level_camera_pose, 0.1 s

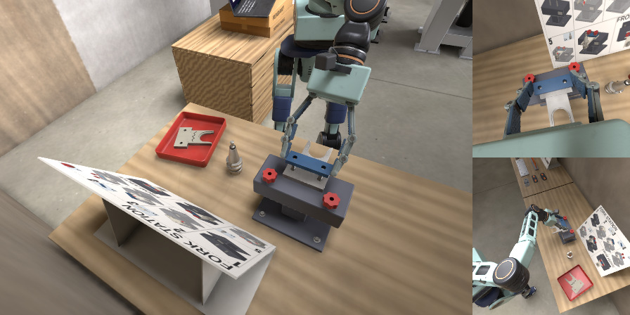R 122 385 317, -33 75 -57, -87 0 50, 89. Camera 579, -5 76 65, 100 7 0
R531596329467575443413500550089

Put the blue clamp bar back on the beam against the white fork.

R531598329467575443413500550079
